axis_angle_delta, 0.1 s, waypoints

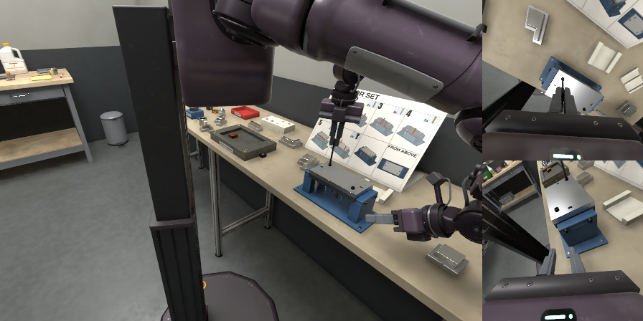R 407 -166 68, -40 72 -57, 92 28 -28, 26. L 380 48 187, 0 0 -100, 81 -59 0, 5. Base. Camera -7 -592 510, 13 86 -49, 99 -15 1

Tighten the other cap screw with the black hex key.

right position: 0.0 0.0 0.0; rotation: -0.56 -0.64 0.53 0.5
left rotation: 0.02 0.02 -1.00 3.0; gripper: 0.4
base: 0.0 0.0 0.0
